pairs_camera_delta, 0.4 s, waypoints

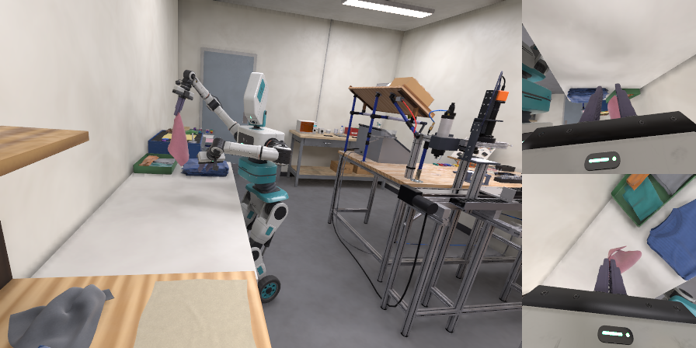R -547 -389 1703, -35 93 11, 61 14 78, 3. L -314 -27 1433, -44 40 80, -85 8 -51, 30. Base. Camera 1455, 9 -95 -29

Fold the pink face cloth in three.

R: position x=+42 y=+36 z=-52 rotation rx=-2.4 ry=+8.8 rz=-3.6 grip=-3 | L: position x=-19 y=+0 z=+20 rotation rx=+7.3 ry=-0.7 rz=+4.3 | base forward=+0 left=+0 turn_left=+0.0
